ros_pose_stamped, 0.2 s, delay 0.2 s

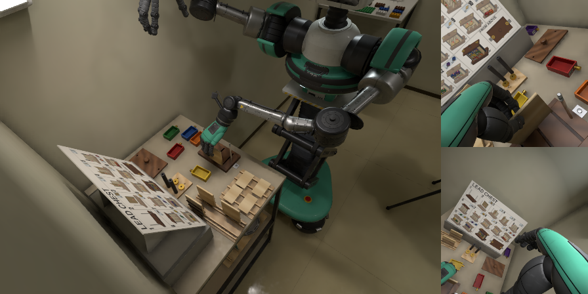R 472 -282 1389, 0 0 -100, 100 0 0, 96, tips 15 -12 123, 21 106 124, 4 106 125, -13 107 122, -28 104 102. L 475 -202 907, -1 -5 -100, -97 24 -1, 0, tips 20 -43 123, 22 -59 124, 4 -54 121, -12 -67 122, -28 -68 109. Base. Camera 862 297 1672, -41 -48 -78, -67 74 -9
right_pose: {position: {x: 0.4722, y: -0.2819, z: 1.3888}, orientation: {x: 0.707, y: 0.707, z: -0.001, w: 0.001}}
right_gripper: {position: 0.0960}
right_thumb: {thumb_x: 0.0150, thumb_y: -0.0120, thumb_z: 0.1231}
right_index: {index_x: 0.0211, index_y: 0.1056, index_z: 0.1242}
right_middle: {middle_x: 0.0039, middle_y: 0.1062, middle_z: 0.1253}
right_ring: {ring_x: -0.0125, ring_y: 0.1067, ring_z: 0.1216}
right_little: {little_x: -0.0281, little_y: 0.1044, little_z: 0.1022}
left_pose: {position: {x: 0.4754, y: -0.2025, z: 0.9074}, orientation: {x: 0.616, y: -0.787, z: 0.019, w: 0.020}}
left_gripper: {position: 0.0000}
left_thumb: {thumb_x: 0.0201, thumb_y: -0.0427, thumb_z: 0.1226}
left_index: {index_x: 0.0220, index_y: -0.0586, index_z: 0.1235}
left_middle: {middle_x: 0.0041, middle_y: -0.0542, middle_z: 0.1208}
left_ring: {ring_x: -0.0124, ring_y: -0.0665, ring_z: 0.1216}
left_little: {little_x: -0.0278, little_y: -0.0684, little_z: 0.1093}
base: {forward: 0.0000, left: 0.0000, turn_left: 0.000}

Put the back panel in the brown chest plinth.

right_pose: {position: {x: 0.4721, y: -0.2819, z: 1.3888}, orientation: {x: 0.707, y: 0.707, z: -0.001, w: 0.001}}
left_pose: {position: {x: 0.4744, y: -0.2026, z: 0.9053}, orientation: {x: 0.616, y: -0.787, z: 0.019, w: 0.020}}
left_thumb: {thumb_x: 0.0218, thumb_y: -0.0704, thumb_z: 0.1075}
left_index: {index_x: 0.0204, index_y: -0.0426, index_z: 0.1163}
left_middle: {middle_x: 0.0048, middle_y: -0.0441, middle_z: 0.1148}
left_little: {little_x: -0.0277, little_y: -0.0683, little_z: 0.1093}
base: {forward: 0.0001, left: 0.0000, turn_left: 0.000}
